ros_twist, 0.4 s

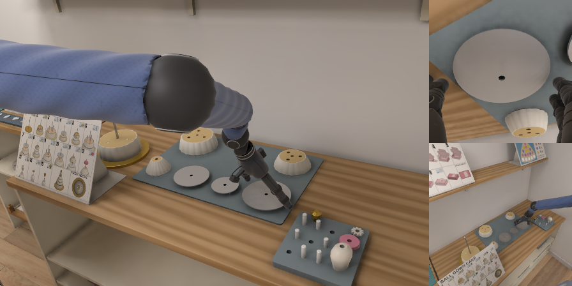R 765 -671 44, 40 -16 -90, 45 89 4, 152, tips 0 -95 175, 15 93 176, -15 94 176. Base. Camera -150 -1113 788, 72 49 -49, 52 -85 -10

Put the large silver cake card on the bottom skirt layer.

twist: {linear: {x: 0.000, y: 0.001, z: -0.030}, angular: {x: 0.00, y: 0.00, z: 0.00}}
gripper: {position: 0.152}
thumb: {thumb_x: 0.000, thumb_y: 0.000, thumb_z: 0.000}
index: {index_x: 0.000, index_y: 0.000, index_z: 0.000}
middle: {middle_x: 0.000, middle_y: 0.000, middle_z: 0.000}
cmd_vel: {linear: {x: 0.000, y: 0.000}, angular: {z: 0.000}}
